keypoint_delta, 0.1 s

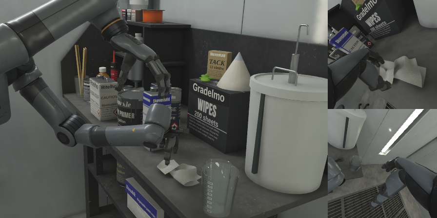R -47 197 795, 0 100 0, 96 0 -27, 96, tips 17 -13 122, 29 106 123, 6 107 125, -18 107 121. L 39 514 1094, 2 99 10, -24 10 -97, 60, tips 16 -9 124, 27 -86 125, 6 -85 124, -13 -41 67. Camera 598, 1 30 95, 100 -3 0

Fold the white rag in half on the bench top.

R500500500 L511507517507498487490503499t500502500i500498500m500498500r500500500
